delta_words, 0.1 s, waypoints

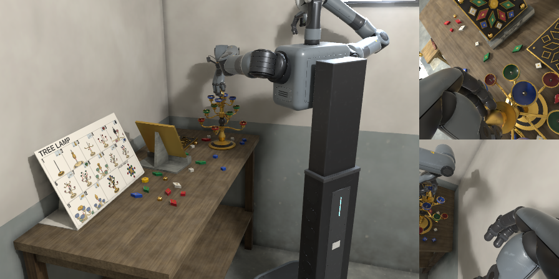R 469 168 2089, -1 100 0, -64 -1 77, 58, tips 17 10 123, 27 84 124, 6 84 124, -13 40 66. L 53 489 2148, 24 90 36, 35 -42 83, 23, tips 17 -27 123, 25 -66 124, 6 -66 124, -13 -40 64. Base. Camera 810, -1 34 94, 100 2 0

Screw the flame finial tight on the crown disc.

R near 1 close 1t500501500i500499500m500500500r500500500 L left 2 down 1 away 2 cw 25 close 15t502484495i499507499m500507498r500500497 B500500500
